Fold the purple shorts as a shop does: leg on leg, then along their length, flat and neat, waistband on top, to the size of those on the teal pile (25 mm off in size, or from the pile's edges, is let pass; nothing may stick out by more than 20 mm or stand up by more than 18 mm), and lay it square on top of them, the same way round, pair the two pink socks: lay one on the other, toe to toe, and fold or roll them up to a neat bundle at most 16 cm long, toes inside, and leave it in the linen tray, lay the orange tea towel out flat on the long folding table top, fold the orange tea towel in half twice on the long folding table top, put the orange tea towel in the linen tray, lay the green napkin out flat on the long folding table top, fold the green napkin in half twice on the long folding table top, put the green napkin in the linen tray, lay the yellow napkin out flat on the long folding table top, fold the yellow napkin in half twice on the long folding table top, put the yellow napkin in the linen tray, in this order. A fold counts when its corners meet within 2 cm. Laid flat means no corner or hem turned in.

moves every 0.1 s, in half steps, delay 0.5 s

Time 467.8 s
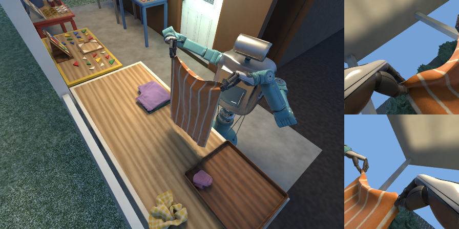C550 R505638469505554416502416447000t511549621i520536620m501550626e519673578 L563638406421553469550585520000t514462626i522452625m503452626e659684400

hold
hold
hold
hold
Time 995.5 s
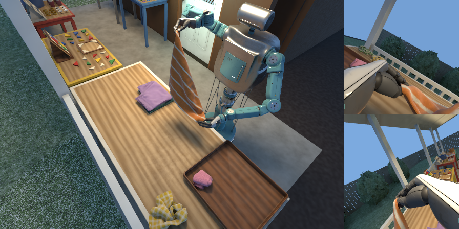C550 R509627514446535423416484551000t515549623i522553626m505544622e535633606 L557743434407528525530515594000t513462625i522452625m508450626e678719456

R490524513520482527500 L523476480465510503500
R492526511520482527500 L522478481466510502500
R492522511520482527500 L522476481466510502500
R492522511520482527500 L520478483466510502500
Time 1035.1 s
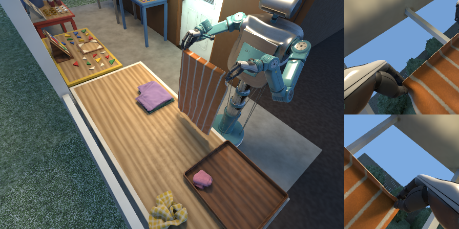C550 R523641498450569447452427451000t515537625i522552626m503551625e559669594 L574641430432570477566572523000t512461625i522452625m509450627e671680443

hold
hold
hold
hold
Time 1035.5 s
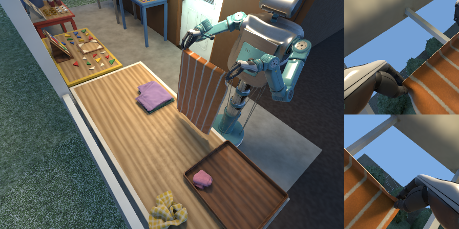C550 R523641497451569446452427450000t515537625i522552626m503551625e559669594 L574641430432570477566572523000t512461625i521452625m509450627e671680443

hold
hold
hold
hold
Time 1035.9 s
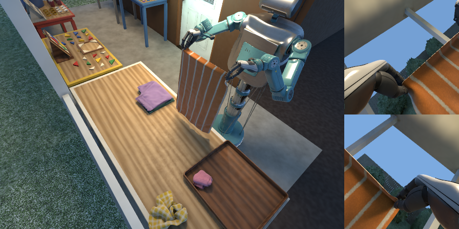C550 R523641497451569447452427450000t515537625i522552626m503551625e559669594 L574641430432570477566572523000t512461625i521452625m509450627e671680443

hold
hold
hold
hold
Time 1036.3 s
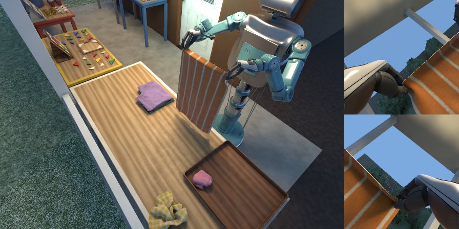C550 R523641497451569447453427450000t515537625i522552626m503551625e559669594 L574641430432570477566572523000t512461625i521452625m509450627e671680443

hold
hold
hold
hold
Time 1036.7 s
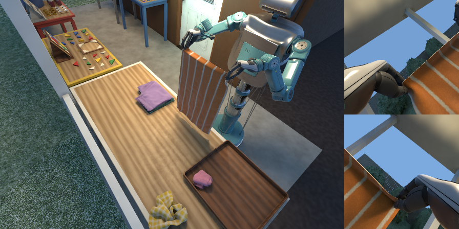C550 R523641497451569447453427450000t515537625i522552626m503551625e559669594 L574641430432570477566572523000t512461625i521452625m509450627e671680443

R500504500508502493500 L497500498502500491500
R501502496515504486500 L496500499506500482500
R500502493519504484500 L494500501508500479500
R503502492520502483500 L493500502508500479500
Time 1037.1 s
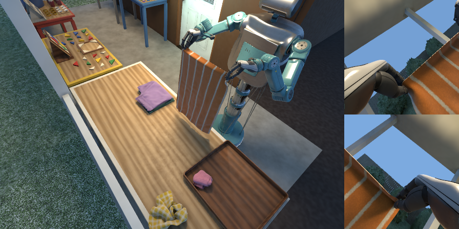C550 R523641497451569447453427450000t515537625i522552626m503551625e559669594 L574641430432570477566572523000t512461625i521452625m509450627e671680443

R504502495520502483500 L493500502507500478500
R504500495518502486500 L493498502506500479500
R502500497512502491500 L496498502505500486500
R501500498
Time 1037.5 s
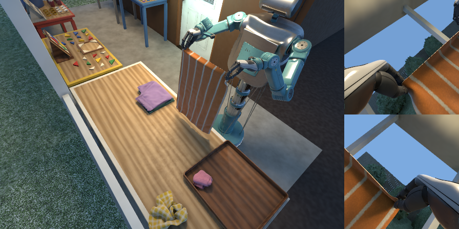C550 R523641497454575452448434447000t515537625i522552626m503551625e558665591 L574641430438575478571566525000t512461625i521452625m509449627e667675442

hold
L500500500
hold
hold
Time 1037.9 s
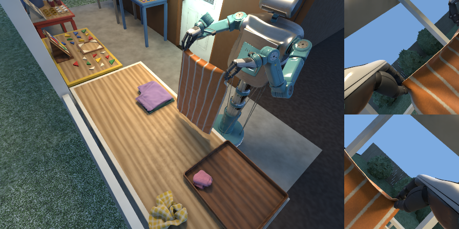C550 R524642496462585463440447440000t515537625i522552626m503551625e557659586 L573641431450585482580553528000t512461625i521452625m509449627e663668441

hold
L498500499
hold
hold
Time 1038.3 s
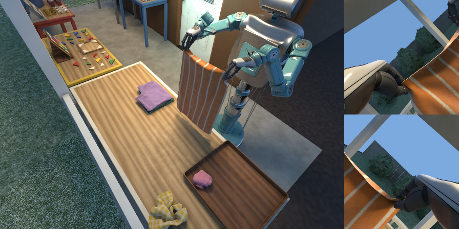C550 R524642496463585464440448439000t515537625i522552626m503551625e557659586 L573641431451585483580552529000t512461625i521452625m509449627e663668441

hold
hold
L502500501
R503500502 L503500502 B502500500
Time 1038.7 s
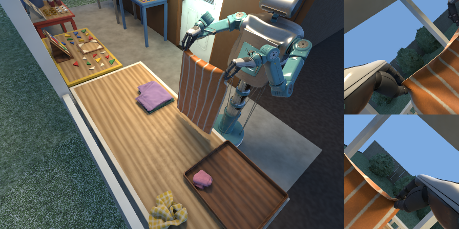C550 R524642496463585464440448439000t515537625i522552626m503551625e557659586 L573642431451585483580552529000t512461625i521452625m509449627e663668441

R506500505 L506500505 B504500500
R508500506 L508500506 B506499500
R510502507 L512500507 B507499500
R514500511 L514500511 B508499500
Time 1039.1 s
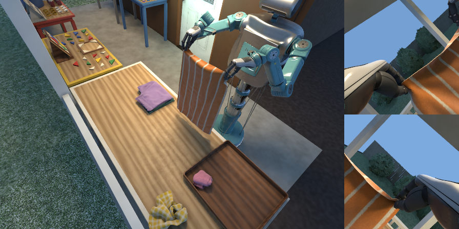C550 R524642496463585464440448439000t515537625i522552626m503551625e557659586 L573641431451585483580552529000t512461625i521452625m509449627e663668441

R519500512 L516500512 B510500500
R520498513 L519500512 B511500500
R519500512501500498500 L522500511 B512499500
R522500514 L522500514 B513499500
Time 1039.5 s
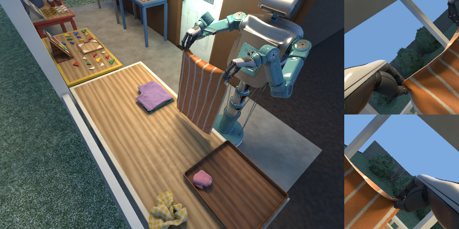C550 R524642496463585464440448439000t515537625i522552626m503551625e555660585 L572642431451585483580552529000t512461625i521452625m509449627e662669440

R525500516 L524500518 B514499500
R527502518 L527500518 B515499499
R527502518 L528500516 B516499499
R527500518 L527500518 B516499500
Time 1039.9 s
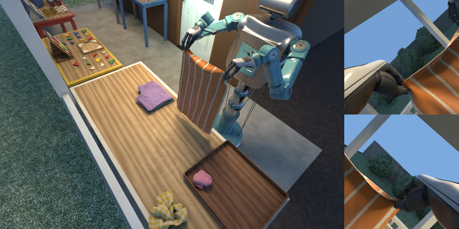C550 R524641496463585464440448439000t515537625i522552626m503551625e551660584 L573642431450585483580553529000t512461625i521452625m509449627e660670437

R527500518 L528500519 B516499500
R531500518 L530500520 B516498500
R531500518e499496512 L530500517 B516498500
R528500519 L528500519 B516499500
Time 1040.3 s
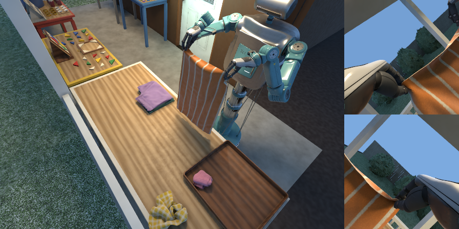C550 R524642497463585464440448439000t515537625i522552626m503551625e545661583 L572642431450585483580553529000t512461625i521452625m509449627e656672433

R527500518 L528500519 B516499500
R528500516 L528500516 B516499500
R525500516 L525500516 B515499500
R522500517 L524500515 B514499500
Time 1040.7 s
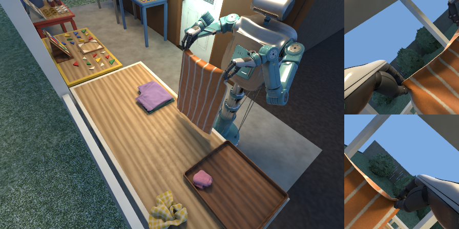C550 R524642497463586464440448439000t515537625i522552626m503551625e539661581 L573642431450585483580553529000t512461625i521452625m509449627e653673429

R524500515 L524500515 B513499500
R522498514 L522500514 B512499500
R520498513 L519500512 B511499500
R517498510 L517500510 B509499500
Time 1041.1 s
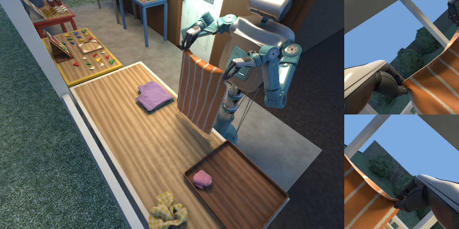C550 R524642496463585464440448439000t515537625i522552626m503551625e533661579 L572642431450585483580553529000t512461625i521452625m509449627e649674424

R514500511 L514498511 B508500499
R514500508 L513498510 B507500499
R511500506 L511498506 B505500500
L506500502 B503499501
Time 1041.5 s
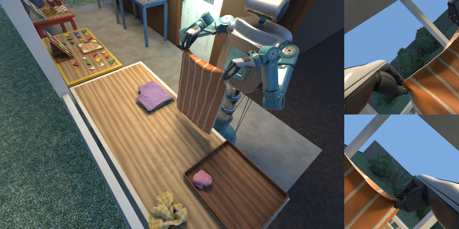C550 R524642497463586464440448439000t515537625i522552626m503551625e529661577 L572642431451585483580552529000t512461625i521452625m509449627e646675421

R503500502 L503500502 B502500500
hold
hold
hold
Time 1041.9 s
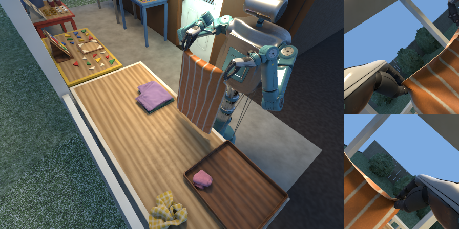C550 R524642497463586464440448439000t515537625i522552626m503551625e526661575 L572642431451585483580552528000t512461625i521452625m509449627e644674419

hold
hold
hold
hold
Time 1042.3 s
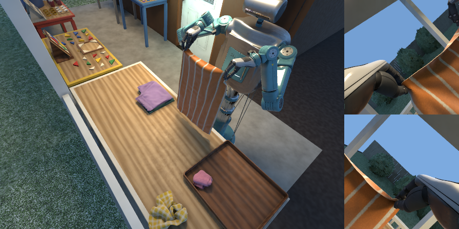C550 R524642497463586464439448439000t515537625i522552626m503551625e526661575 L572642431451585483580552528000t512461625i521452625m509449627e643675419

hold
hold
hold
hold
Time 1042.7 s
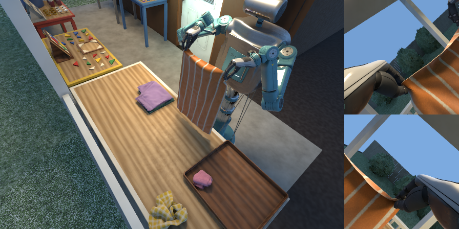C550 R524642497463586464439448439000t515537625i522552626m503551625e526661575 L572642431451585483580552528000t512461625i521452625m509449627e643675419

hold
hold
hold
hold
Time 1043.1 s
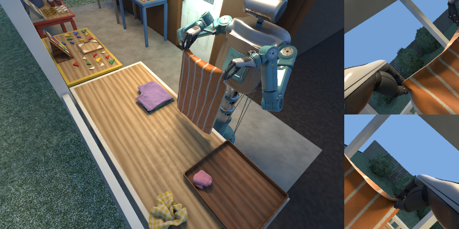C550 R524642497463586464439448439000t515537625i522552626m503551625e526661575 L572642431451585483580552528000t512461625i521452625m509449627e643675419

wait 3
R500498500e498502493 L500498500e492500497
Re496504489 Le486502495
Re494506488 Le484502495
Re494506485 Le484502495
Re494506485 Le480502493
Re493508482 Le479502492
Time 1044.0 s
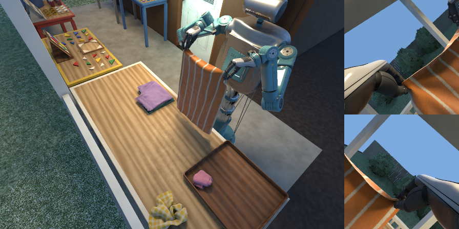C550 R524642497463586464439448439000t515537625i522552626m503551625e526661574 L572642431451585483580552528000t512461625i521452625m509449627e643675419

Re492508481 L500498500e478502493
R500498500e493508480 Le475502494
Re491508478 Le475502494
Re492508477 Le475502494
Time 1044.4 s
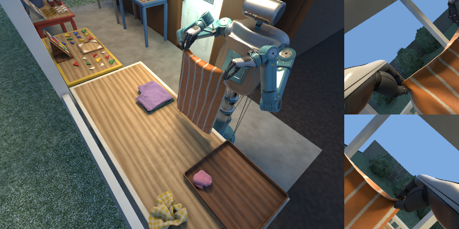C550 R524642497463586464439448439000t515537625i522552626m503551625e525663572 L572641431451585483580552529000t512461625i521452625m509449627e639675418

Re494508478 Le475502494
Re494508478 Le476502495
Re494508481 Le478502496
Re494508481 Le480502497
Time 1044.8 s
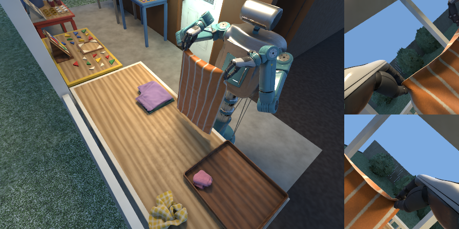C550 R524642497463586464439448439000t515537625i522552626m503551625e523665568 L572641431451585483580552528000t512461625i521452625m509449627e635676416

Re495506484 Le484500495
Re494502491 Le490498490
Re494498495 Le494496488
Re495500496 Le496496489
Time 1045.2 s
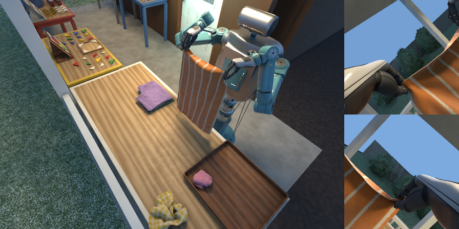C550 R524641497463586464439448439000t515537625i522552626m503551625e522666563 L572641431451585483580552528000t512461625i521452625m509449627e630677415

Re497500498 Le497496490
Re497500498 Le499498492
R500500500e498502499 Le498500493
Re498502499 L500502500e499500494
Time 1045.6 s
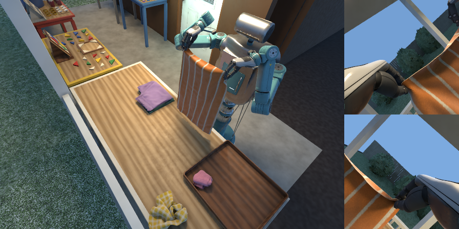C550 R524641497463586464439448439000t515537625i522552626m503551625e521667561 L572641431451585483580552528000t512461625i521452625m509449627e627676413

R500502500
Re500502500 Le500502497
hold
hold
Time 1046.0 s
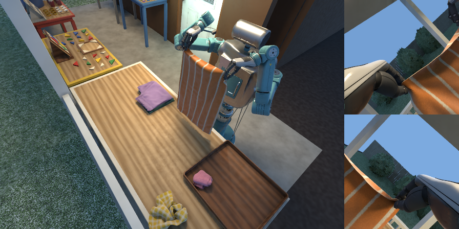C550 R524641497463586464439449439000t515537625i522552626m503551625e520667560 L572641431451585483580552529000t512461625i521452625m509449627e626675412

hold
hold
hold
hold
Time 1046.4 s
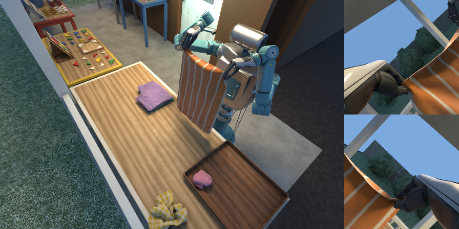C550 R524642497463586464439448439000t515537625i522552626m503551625e520667560 L572641431451585483580552528000t512461625i521452625m509449627e626675411

R495516494499500502500e495510514 L496516495499500502500e516512489
R490532487495500504500e492520531 L492532491499500504500e533524480
R478546479494498505500e488528546 L483546482498500506500e549536472
R470552473492498507500 L475552476498500509500e557540471
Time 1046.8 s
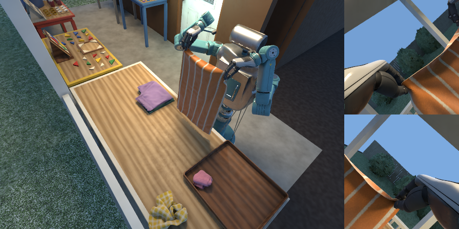C550 R524641497463586464439448439000t515537625i522552626m503551625e520667560 L572641431451585483580552528000t512461625i521452625m509449627e626675411

R463552469492498507500e491546528 L466552472497500510500e552544477
R457546465491500508500 L458544469497500510500
R452542464491500508500 L454538465496500512500
R449544464491500508500 L449540464496500512500
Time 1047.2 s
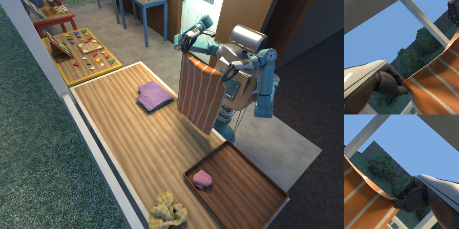C550 R522647494461584461441445441000t515537625i522552626m503551625e519670565 L570647429448584482579555528000t512461625i521452625m509449627e632680408

R448542463491500508500e499556502 L446540462496500512500e498556506
R449542464491500508500 L446540462497500510500
R454542465492500507500 L451542463497500510500
R454542468492500507500 L455546463496500509500
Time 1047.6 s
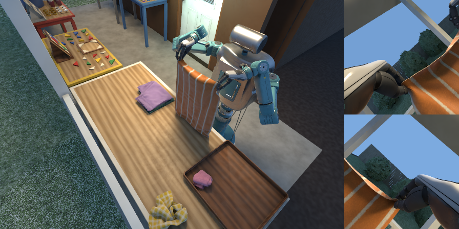C550 R513657487457579457445439444000t515537625i522552626m503551625e517680570 L562656423442579480574561527000t512461625i521452625m509449627e639689405

R456544469492500507500 L459548464496500509500
R454544468492500507500 L458550466497500510500
R452544467492500507500 L455550466497500510500
R454548465494500508500 L454550465496500509500
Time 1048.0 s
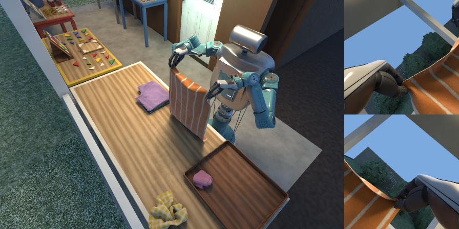C550 R502665479452574452448433447000t515537625i522552626m503551625e517691570 L551664415436574478570567525000t512461625i521452625m509449627e639700406

R455550466494500508500 L457546465496500509500
R457550467492500507500 L458546466497500510500
R457550467492500507500 L457548470498500509500
R457552467492500507500e508530489 L458552473497500508500
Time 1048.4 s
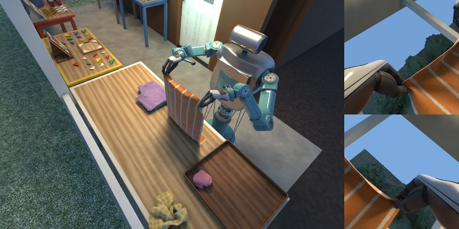C550 R493674472449569449451428451000t515537625i522552626m503551625e518699570 L541674407432569476565572523000t512461625i521452625m509449627e641709408

R457554467494500505500 L459552471497500508500
R457554470496500505500 L458552469498500506500
R460552470496500505500 L460552467498500506500
R462552471495500504500 L461554468498500506500
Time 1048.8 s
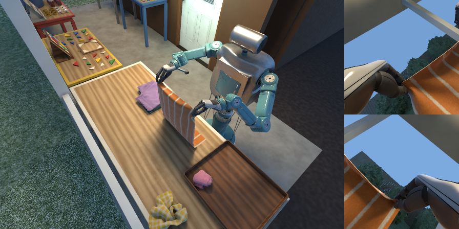C550 R483684465446564446455423454000t515537625i522552626m503551625e520706568 L532684400427564475560577522000t512461625i521452625m509449627e640716411

R462552471495500504500 L460554470498500506500
R459554471496500505500 L460554470498498506500
R459554471496500505500 L460556473
R460554470496500505500 L460558473499500504500
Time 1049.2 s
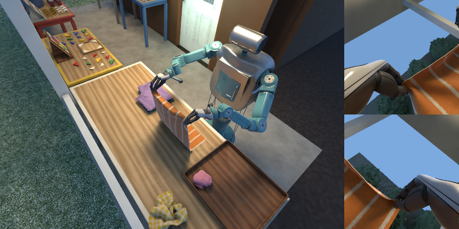C550 R474696459444560444458420457000t515537625i522552626m503551625e522712564 L523695394425561474557580520000t512461625i521452625m509449627e637720414

R462556471495500504500 L462558471498500506500
R463556472 L465556473
R471546478498500503500 L471544478498500503500
R482532487 L480530483
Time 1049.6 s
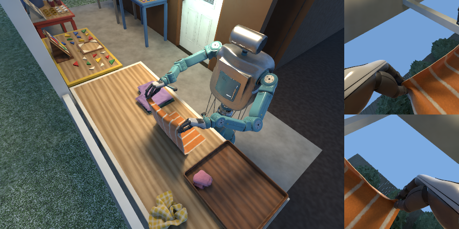C550 R466707452442557442460418459000t515537625i522552626m503551625e526718557 L515707388423558473554582520000t512461625i521452625m509449627e632723418

R492518494 L492514491
hold
L500500500
hold
